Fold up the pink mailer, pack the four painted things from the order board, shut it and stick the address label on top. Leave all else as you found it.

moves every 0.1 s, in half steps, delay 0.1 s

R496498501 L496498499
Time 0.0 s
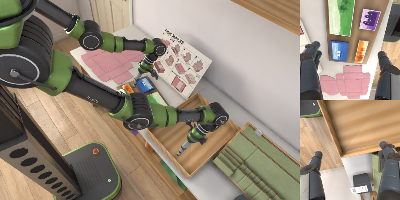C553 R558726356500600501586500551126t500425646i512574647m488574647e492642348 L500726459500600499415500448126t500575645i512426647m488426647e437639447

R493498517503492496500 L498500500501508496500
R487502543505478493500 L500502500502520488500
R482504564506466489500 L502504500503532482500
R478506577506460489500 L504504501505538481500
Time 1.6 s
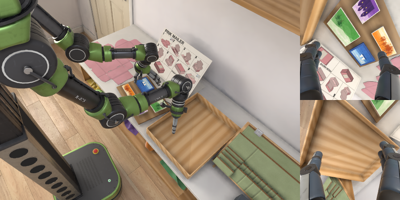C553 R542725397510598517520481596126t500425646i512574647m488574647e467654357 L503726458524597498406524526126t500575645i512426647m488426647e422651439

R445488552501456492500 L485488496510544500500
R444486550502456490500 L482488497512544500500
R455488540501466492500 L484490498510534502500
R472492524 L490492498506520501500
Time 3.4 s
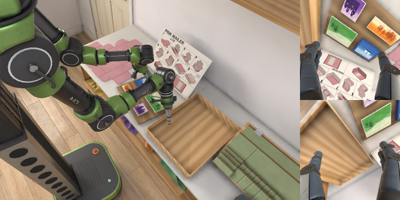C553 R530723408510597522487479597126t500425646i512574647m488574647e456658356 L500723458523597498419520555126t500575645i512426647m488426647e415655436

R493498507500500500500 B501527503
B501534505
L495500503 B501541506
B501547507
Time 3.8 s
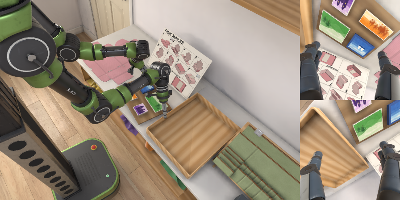C553 R524723420509597522486479597126t500425646i512574647m488574647e451658367 L493723469523597498419520555126t500575645i512426647m488426647e409655446

B501553507
B502557508
B502561508
B502564509
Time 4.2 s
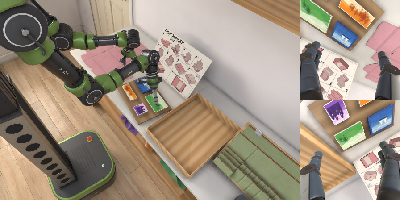C553 R512723442509597523484479597126t500425646i512574647m488574647e440658388 L480723491523597499418520553126t500575645i512426647m488426647e396655466

B501567509
B501568510
B502568510
B502568510
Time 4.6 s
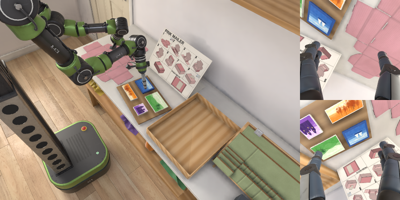C553 R495723471508597523482479596126t500425646i512574647m488574647e425658414 L462723518523597499416520550126t500575645i512426647m488426647e379655491

R498498498 B502567509
B502565509
B502562509
B501558508
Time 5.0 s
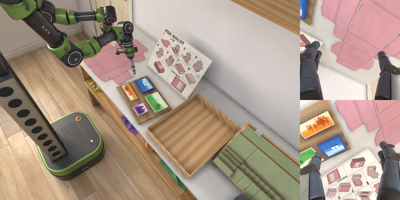C553 R478723499508597523479479596126t500425646i512574647m488574647e409658441 L443723546523597500415521548126t500575645i512426647m488426647e361655517

B501553507
B501548507
B501542506
B501535505
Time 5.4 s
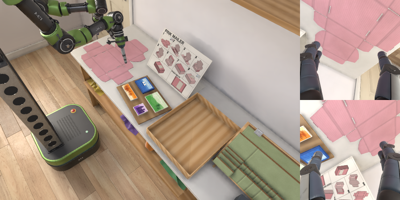C553 R463723522507597523477479595126t500425646i512574647m488574647e395658462 L427723568523597500414521546126t500575645i512426647m488426647e346655536

B501528504
B501521503
B501513502
B500506501
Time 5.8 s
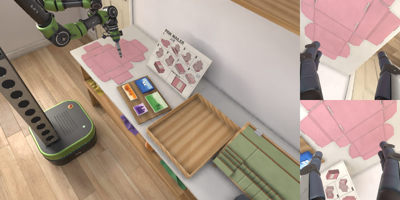C553 R455723534507597523475480595126t500425646i512574647m488574647e388658473 L418723580523597501413521545126t500575645i512426647m488426647e337655547

hold
hold
hold
hold
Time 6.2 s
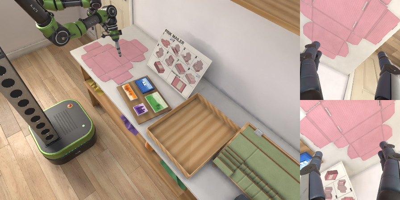C553 R454723535507597523475479595126t500425646i512574647m488574647e387658474 L417723581523597501413520545126t500575645i512426647m488426647e336655548

hold
hold
R498506500e502506502 L498506500e504506501
R498520498e502520502 L498520498e502520500
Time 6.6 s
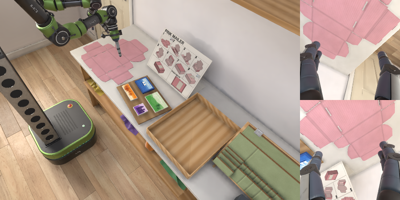C553 R454723535507597523475479595126t500425646i512574647m488574647e387658474 L417723581523597501413520545126t500575645i512426647m488426647e336655548

R498538498e502536502 L498538498e504536501
R498554498e502548502 L498554498e504546501
R498564500e504552503 L498564500e504552503
R498560500e504554503 L498560500e504554501
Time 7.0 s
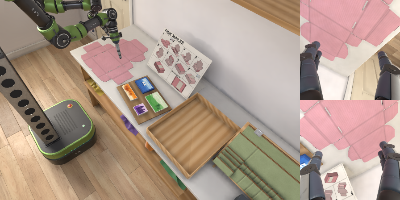C553 R454727535507597523475479595126t500425646i512574647m488574647e387663474 L417727581523597501413520545126t500575645i512426647m488426647e336659548

R498558500e502554502 L498558500e504554501
R498554500e502554502 L498554500e504554501
R498554500e502554502 L498554500e502554500
R498552500e502554502 L498552500e502554500
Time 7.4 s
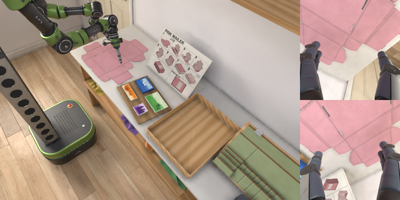C553 R454739535507597523475479595126t500425646i512574647m488574647e387672474 L417739581523597501413520545126t500575645i512426647m488426647e337669548

R498550500e502554502 L498550500e502554500
R498542500e502554502 L498544500e502554500
R498530500e502544502 L498530500e502544500
hold
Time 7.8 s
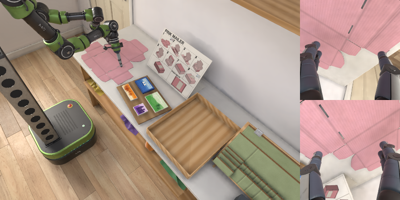C553 R454747535507597523475479595126t500425646i512574647m488574647e387681474 L417748581523597501413520545126t500575645i512426647m488426647e337678548

hold
hold
hold
B497498501
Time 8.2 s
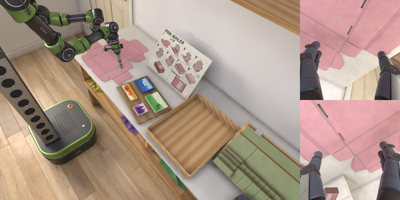C553 R454749535507597523475479595126t500425646i512574647m488574647e387685474 L417750581523597501413520545126t500575645i512426647m488426647e336681548

B488492504
B479486506
B479486506
B488492503
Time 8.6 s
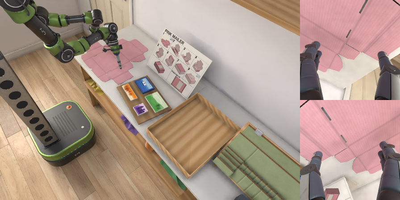C553 R452750533506597523474480595126t500425646i512574647m488574647e385685469 L415750578523597501412521544126t500575645i512426647m488426647e334681543

R500500498
hold
hold
hold
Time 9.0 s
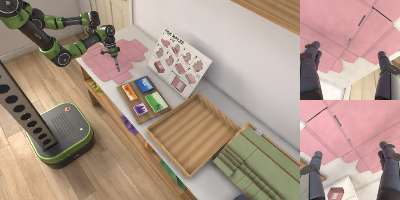C553 R450749528507597524474479594126t500425646i512574647m488574647e385685466 L413749572523597502412520544126t500575645i512426647m488426647e333681540

hold
hold
hold
hold
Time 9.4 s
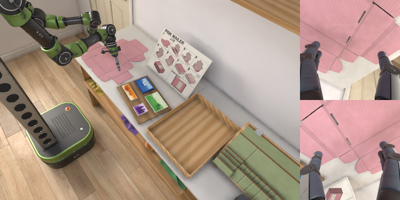C553 R450749529506597523474479594126t500425646i512574647m488574647e384685466 L413750574523597501412521543126t500575645i512426647m488426647e332681540

hold
hold
hold
hold
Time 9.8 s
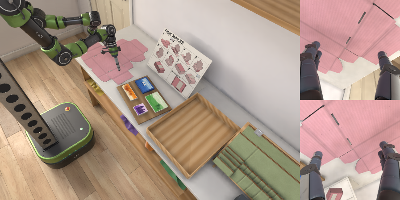C553 R450750529506597523474479594126t500425646i512574647m488574647e385685467 L413750574523597501412520543126t500575645i512426647m488426647e333681540

R499522496 L499520494
R503544496 L503544492500502498500
R505558497 L505556493
R506554499500502500500 L505552497
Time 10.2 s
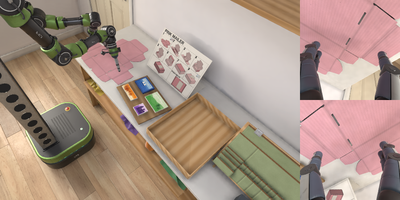C553 R450752528506597523474479594126t500425646i512574647m488574647e385685467 L413753573523597501412520544126t500575645i512426647m488426647e333681540

R502542498 L502540498
R498530498 L496530497
R484516500 L486516500
R469506503 L471508504
